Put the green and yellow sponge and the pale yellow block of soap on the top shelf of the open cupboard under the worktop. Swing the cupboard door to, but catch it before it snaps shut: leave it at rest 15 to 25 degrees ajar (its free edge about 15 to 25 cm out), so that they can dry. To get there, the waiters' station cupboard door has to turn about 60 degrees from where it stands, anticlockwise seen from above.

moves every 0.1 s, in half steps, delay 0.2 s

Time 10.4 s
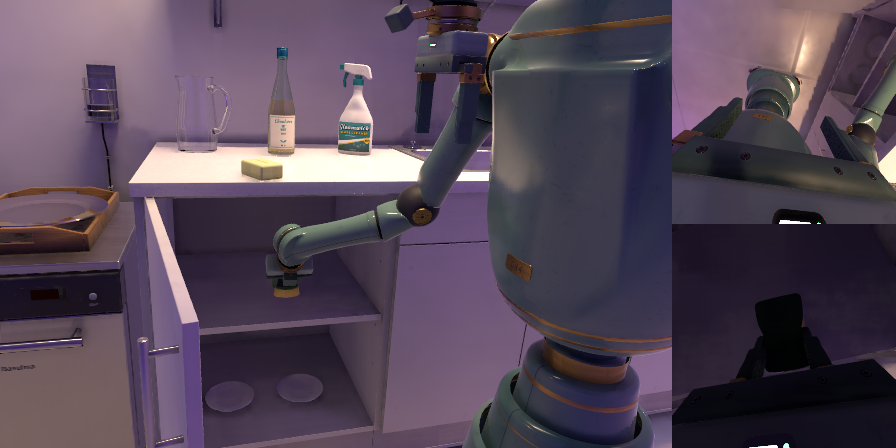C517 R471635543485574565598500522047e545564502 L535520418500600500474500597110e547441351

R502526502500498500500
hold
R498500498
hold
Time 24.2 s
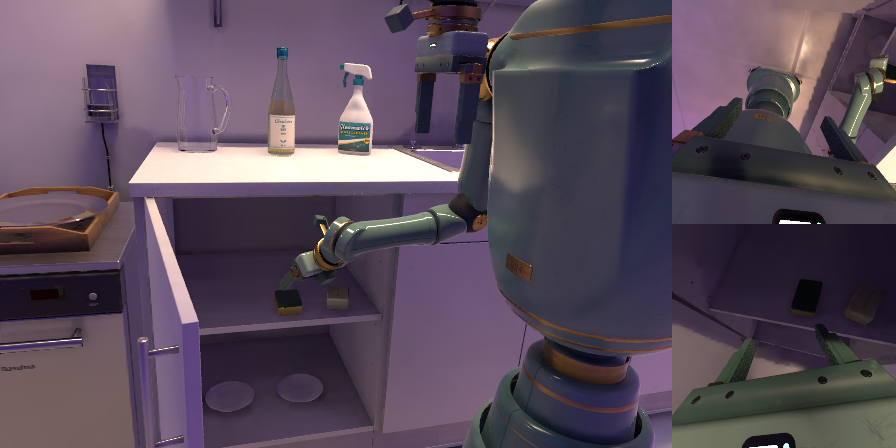C517 R481616510452569554575500566084e575568505 L535520418500600500474500597110e547441351

R472426425502464504500e479496510
R472424423502464502500e471498505
R472424423502464502500e468498503
R474426423502464504500e464498500
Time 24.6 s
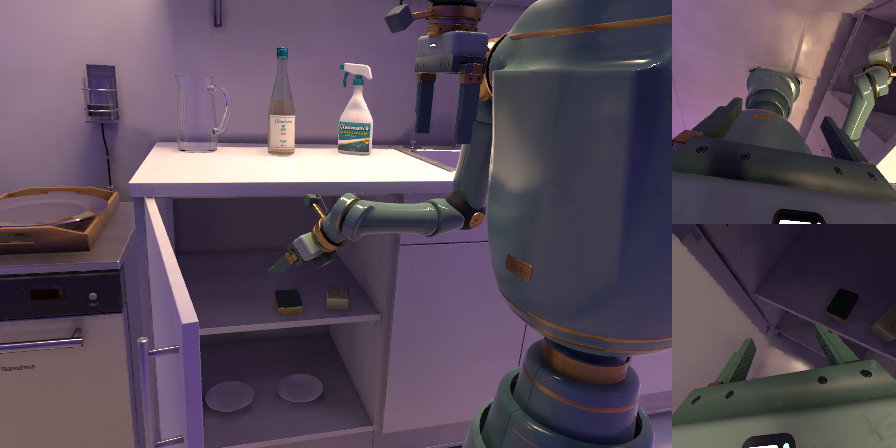C517 R474600493437567539553500585084e572567507 L535520418500600500474500597110e547441351

R474428425500464504500e460496498
R474426423500462504500e452496495
R476426423500464504500e449496493
R476428421500464504500
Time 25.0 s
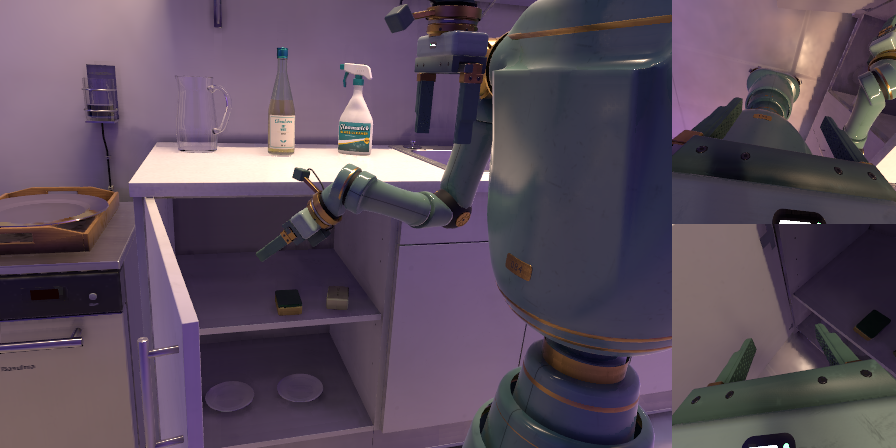C517 R468584475427565521528500596084e563567507 L535520418500600500474500597110e547441351

R474430419500462504500
R475432415500458504500
R476438409500454502500
R476446407498452502500e429472488
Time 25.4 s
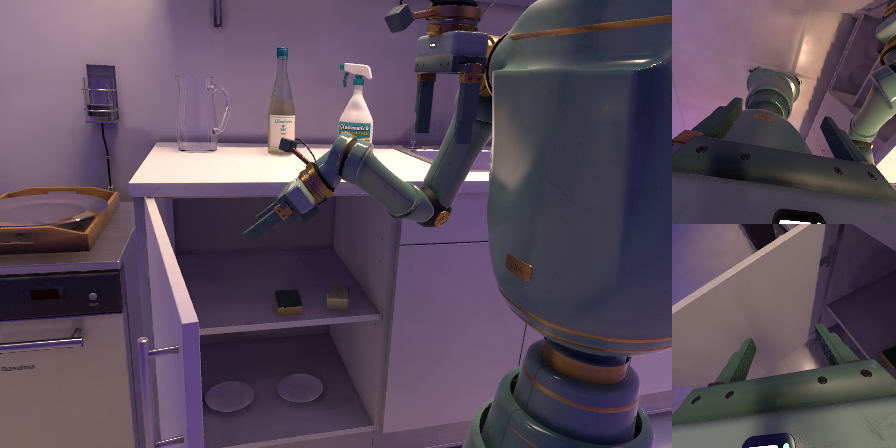C517 R463570460423564503504500600084e551566504 L535520418500600500474500597110e547441351

R474454403498448502500
R475464399498442500500
R477480399500440498500
R478494403500438498500
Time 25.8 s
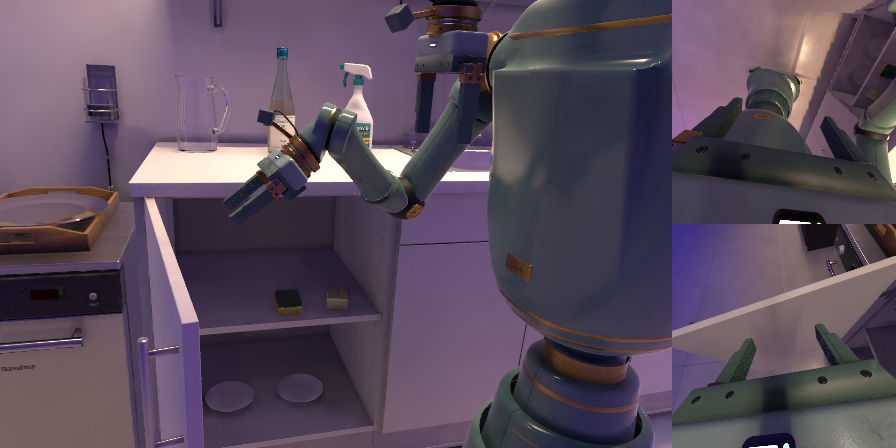C517 R457556437427562472464499593084e536560500 L535520418500600500474500597110e547441351

R479506415503438494500
R477510433507438491503
R474508457515440490500
R472508479521442488494e438438459
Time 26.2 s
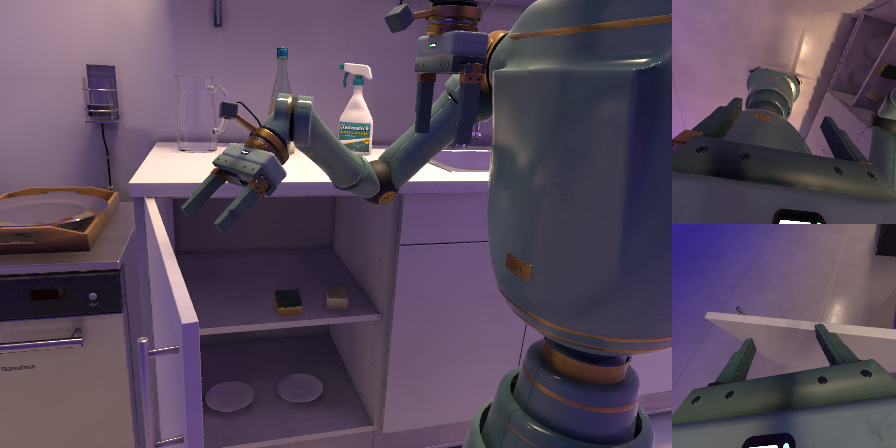C517 R452554416449565444426499567084e521551497 L535520418500600500474500597110e547441351

R470508501525446489500e443434454
R470504517531448491500e445426450
R466502533535452494500
R465502543537456496497
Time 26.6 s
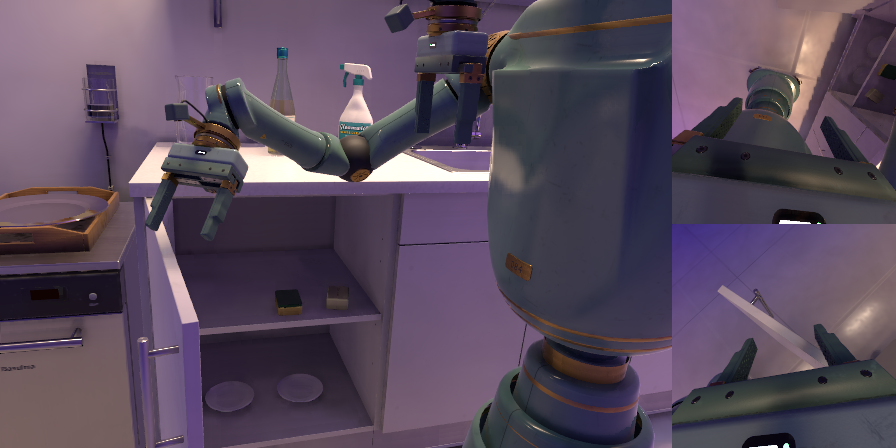C517 R445556410482577439404499528081e507537488 L535520418500600500474500597110e547441351

R472500539532466499500
R481498530524476503500
R490498517514488501500
hold
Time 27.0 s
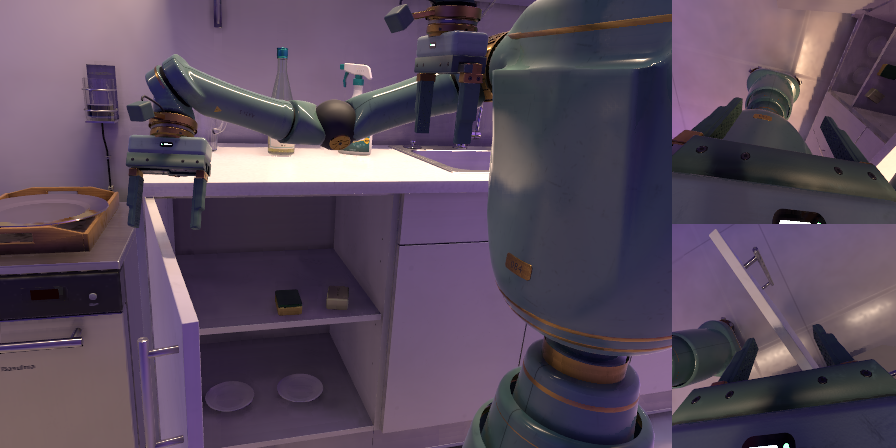C517 R438557418503590458400500494078e498521477 L535520418500600500474500597110e547441351

R500500500
hold
R500502500
R500518500
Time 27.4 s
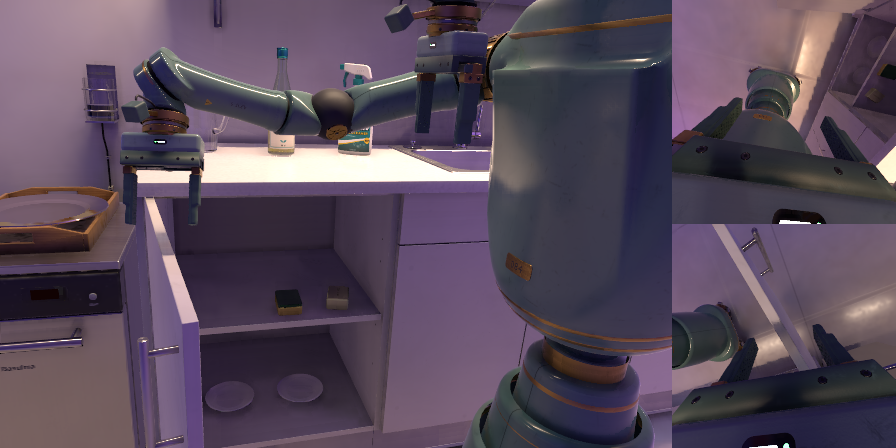C517 R437557420505593463401500489078e497517475 L535520418500600500474500597110e547441351

R502536500
R502552500
R502562498500502502500
R500556500
